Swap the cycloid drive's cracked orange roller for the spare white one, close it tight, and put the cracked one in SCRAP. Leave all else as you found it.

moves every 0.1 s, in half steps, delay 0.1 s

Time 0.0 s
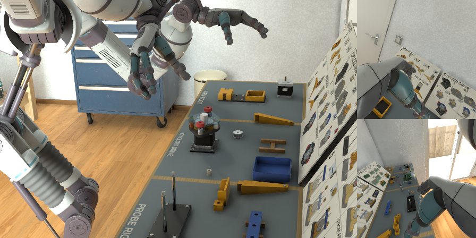C522 R489606567548579462438500421119t521486652i530630654m506630655e408528536 L556611701544550425411509454119t521513652i530370654m506370654e456673787

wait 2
Li501500500m501500500
Li503500500m502500500
Lm503500500
Li502499500
hold
Li501500500
hold
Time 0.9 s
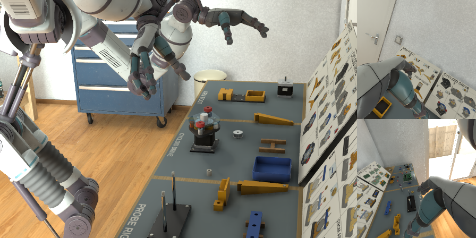C522 R489606567548579462438500421119t521486652i530630654m506630655e408528536 L556611701544550425411509454119t521514652i534370654m509370654e456673787

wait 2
L500500500501502499500
L499500501504502498500
L497502503507504498500
L496502504511506497500
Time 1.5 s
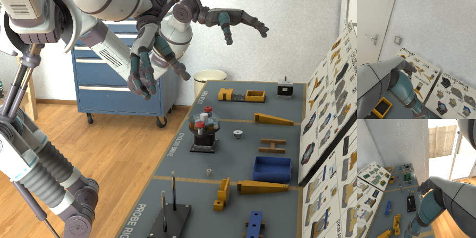C522 R489606567548579462438500421119t521486652i530630654m506630655e408528536 L556611701543551426411511456119t521514652i534370654m509370654e456672788

L496504507513508495500
L496504510515510495500e502478541
L495504511518512495500e504470548
L493504516520512494500e503468552
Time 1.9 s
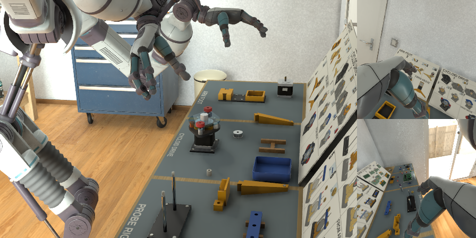C522 R489606567548579462438500421119t521486652i530630654m506630655e408528536 L555612703540558429409518463119t521514652i534370654m509370654e457669794

L492506517522514494500e500466555
L492508520525516494500e500462558
L492506526527516492500e499456562
L489510529528516494500e494454567
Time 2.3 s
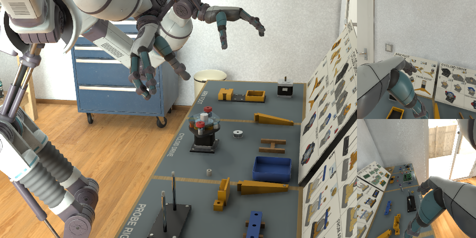C522 R489606567548579462438500421119t521486652i530630654m506630655e408528536 L553614707536568436407528477119t521514652i534370654m509370654e457662806

L488508533528518494500e490448568
L488508538530518492500e487444571
L488512544531518494500e485442571
L487510548530518495500e480438570
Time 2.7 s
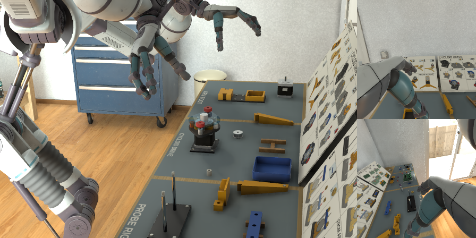C522 R489606567548579462438500421119t521486652i530630654m506630655e408528536 L550617715533579448407536496119t521514652i534370654m509370654e455651821

L486508553530518495500e475434570
L484506557530518495500e472430570
L484506560528518497500e469430564
L483504561528516497500e465428563
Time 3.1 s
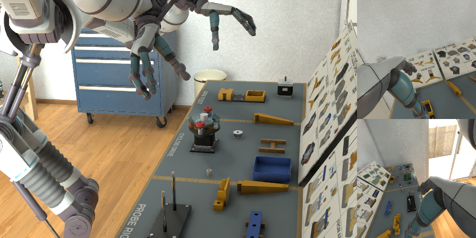C522 R489606567548579462438500421119t521486652i530630654m506630655e408528536 L547619728530588463409539517119t521514652i534370654m509370654e450637836

L482502565528516497500e459426560
L480502567527516498500e456426558
L479498568524514498500e453430552
L478498570523512499500e450434546
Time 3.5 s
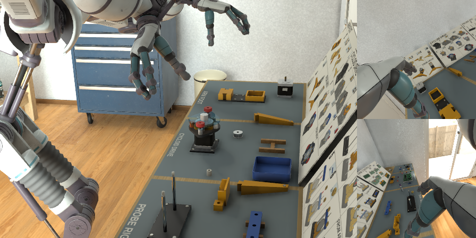C522 R489606567548579462438500421119t521486652i530630654m506630655e408528536 L542620742530593479414535536119t521514652i534370654m509370654e441621849

L478494570523512499500e449434542
L479494568521512498500e446438537
L477492564518510498500e447438532
L476492563517508500500e448440528
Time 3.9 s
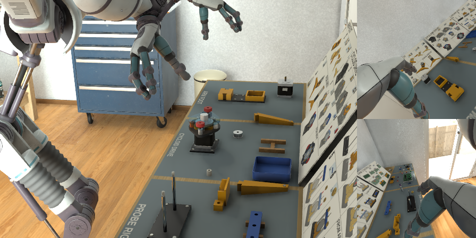C522 R489606567548579462438500421119t521486652i530630654m506630655e408528536 L537618758530595492418530549119t521514652i534370654m509370654e429607858

L477490561514508500500e447450524
L479488557513508501500e447454521
L479488551511506500500e451456517
L480490547511504500500e456462514
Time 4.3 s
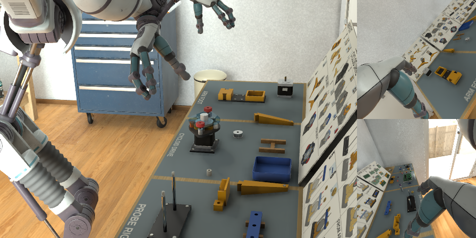C522 R489605567548579462438500421119t521486652i530630654m506630655e408528536 L532616771530595501421525557119t521514652i534370654m509370654e417596864

L481492543508504500500e455468512
L482488539507504498500
L484490534507504498500
L486494529506502500500
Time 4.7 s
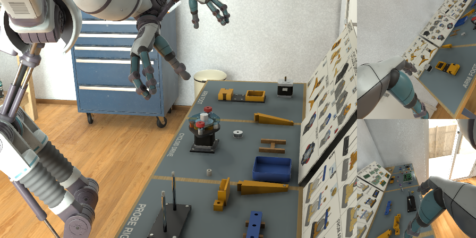C522 R489606567548579462438500421119t521486652i530630654m506630655e408527536 L528614781532595506423522560119t521514652i534370654m509370654e407588867

L491494521504502501500
L492496517504502501500
L495496511
hold
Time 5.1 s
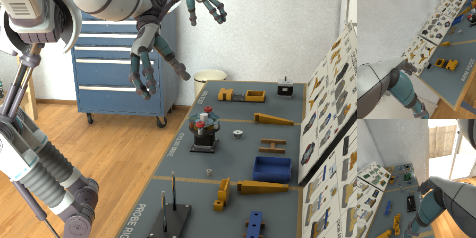C522 R489606567548579462438500421119t521486652i530630654m506630655e408527536 L526613785532594509424520562119t521514652i534370654m509370654e402584868

L499500501
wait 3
Ri499500500m500497500
Ri497500500m500476497
Ri494500500m501442479
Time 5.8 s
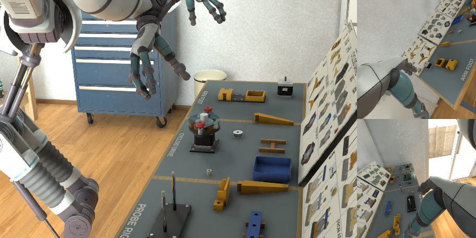C522 R489606567548579462438500421119t521486652i529630654m506627654e408527536 L526612786532594509424520562119t521514652i534370654m509370654e401584868

Ri493500499m502434450
Rm502456446
Rm502484464
hold
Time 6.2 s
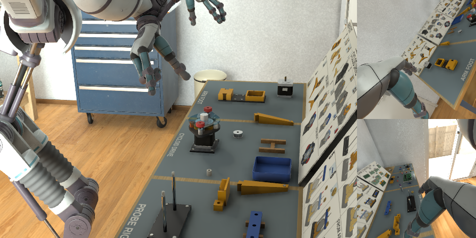C522 R489606567548579462438500421084t521486652i522626654m508556601e408527536 L526612786532594509424520562119t521514652i534370654m509370654e401584868

Rm500499496
hold
Rm500500499
R500504503503500500500
R497510506507500501500e496504499
